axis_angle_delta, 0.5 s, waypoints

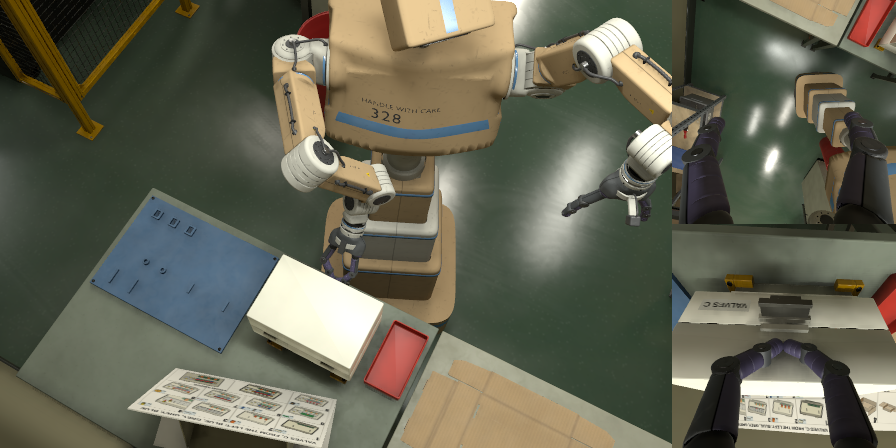R 403 -161 126, 52 -23 -82, 40 91 0, 0, tips 0 -9 145, 0 6 145. L 378 376 516, 0 0 -100, 0 -100 0, 126, tips 0 75 146, 0 -74 147. Base. Camera 1003 -90 1718, -43 -5 -90, -8 100 -1

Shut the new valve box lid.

right position: -0.4 0.2 -0.2; rotation: -0.63 -0.74 0.22 0.3; gripper: 0.5; thumb: 0.0 -0.3 0.2; index: 0.0 0.3 0.1
left position: 0.0 0.0 0.0
base: 0.0 0.0 0.0
